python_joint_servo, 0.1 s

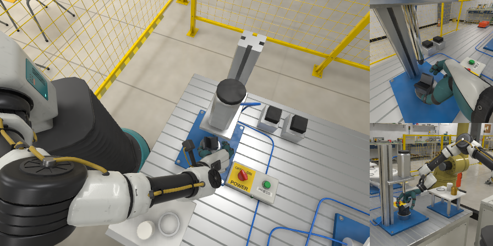R joints -39 134 86 -127 -24 -63, 560 -344 80, 19 61 -77, 97 -23 5, 68, tips 15 5 124, 23 89 125, 6 88 125, -10 40 66, -21 39 60. Torso joints 270. Camera 399 -504 716, 14 40 -90, 94 -34 0
arm.servo_j([-0.687, 2.342, 1.497, -2.221, -0.414, -1.097])
arm.gripper.move(0.068)
arm.move_thumb(0.015, 0.005, 0.124)
arm.move_index(0.023, 0.089, 0.125)
arm.move_middle(0.006, 0.088, 0.125)
arm.move_ring(-0.010, 0.040, 0.066)
arm.move_little(-0.021, 0.039, 0.060)
torso.move(0.270)

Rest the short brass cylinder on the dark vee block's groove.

arm.servo_j([-0.565, 2.252, 1.537, -2.432, -0.341, -0.950])
arm.move_middle(0.006, 0.089, 0.125)
arm.move_ring(-0.010, 0.041, 0.066)
